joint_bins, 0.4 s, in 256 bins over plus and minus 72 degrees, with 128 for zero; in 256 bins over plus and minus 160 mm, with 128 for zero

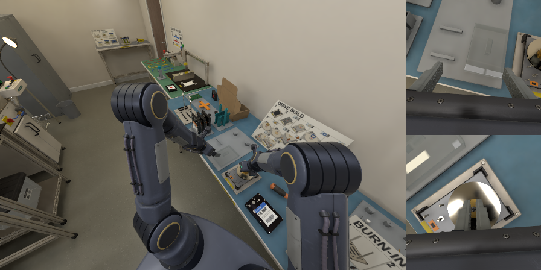R joints -46 57 -30 101 30 16 149, 506 23 57, 32 19 -93, 50 -86 0, 8. L joints -10 25 -27 124 107 15 39, 492 235 125, 61 -22 -76, -35 -94 0, 101. Torso joints 580. Camera 43 41 736, 61 34 -71, 49 -87 0

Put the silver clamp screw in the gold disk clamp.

126 126 126 128 128 130 129 0 128 128 128 128 128 128 128 235 128
